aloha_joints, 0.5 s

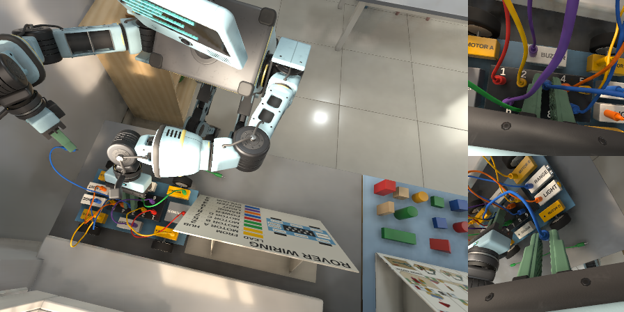R joints 148 43 -73 86 105 -101 67, 590 -226 964, 18 27 -95, -27 -91 -31, 12. L joints 140 0 -88 72 68 -87 75, 664 -55 829, 53 3 -85, 5 -100 0, 12. Torso joints 181. Base. Camera 713 252 1565, -38 -9 -92, -34 94 5
[2.450, 0.002, -1.533, 1.261, 1.191, -1.515, 1.310, 0.11, 2.585, 0.757, -1.268, 1.507, 1.834, -1.762, 1.165, 0.11, 0.181, 0.000, 0.000, 0.000]

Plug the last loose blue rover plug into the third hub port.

[2.442, 0.003, -1.537, 1.264, 1.184, -1.509, 1.314, 0.00, 2.584, 0.756, -1.268, 1.504, 1.834, -1.762, 1.164, 0.00, 0.181, 0.000, 0.000, 0.000]
